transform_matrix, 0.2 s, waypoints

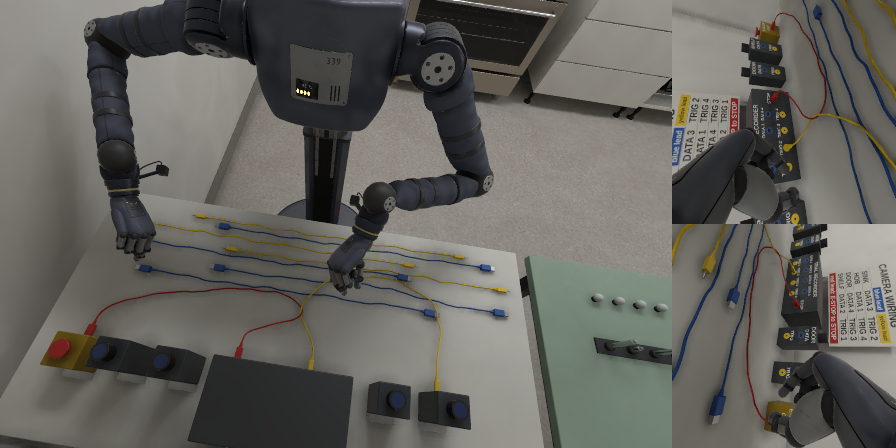R 449 -389 119, 54 -35 -77, 54 84 0, 10, tips 16 29 124, 15 65 126, 6 43 74, -10 40 66, -21 39 60. L 453 136 124, 53 34 -77, -54 84 0, 9, tips 16 -30 124, 15 -64 126, 6 -43 74, -10 -40 66, -22 -39 59. Base. Camera 698 85 850, -49 -1 -87, -14 99 7
right matrix: -0.642 0.543 0.541 0.449 0.417 0.840 -0.347 -0.389 -0.643 0.003 -0.766 0.119; gripper: 0.010; thumb: 0.016 0.029 0.124; index: 0.015 0.065 0.126; middle: 0.006 0.043 0.074; ring: -0.010 0.040 0.066; little: -0.021 0.039 0.060
left matrix: -0.653 -0.538 0.532 0.453 -0.416 0.843 0.341 0.136 -0.632 0.001 -0.775 0.124; gripper: 0.009; thumb: 0.016 -0.030 0.124; index: 0.015 -0.064 0.126; middle: 0.006 -0.043 0.074; ring: -0.010 -0.040 0.066; little: -0.022 -0.039 0.059
base: 0.000 0.000 0.000

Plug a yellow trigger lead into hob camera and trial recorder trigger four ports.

right matrix: -0.573 0.661 0.484 0.422 0.508 0.750 -0.423 -0.378 -0.643 0.003 -0.766 0.116; thumb: 0.016 0.028 0.124; middle: 0.006 0.043 0.073
left matrix: -0.589 -0.650 0.480 0.425 -0.503 0.760 0.412 0.180 -0.632 0.001 -0.775 0.120; thumb: 0.015 -0.030 0.124; index: 0.016 -0.064 0.126; little: -0.021 -0.039 0.060
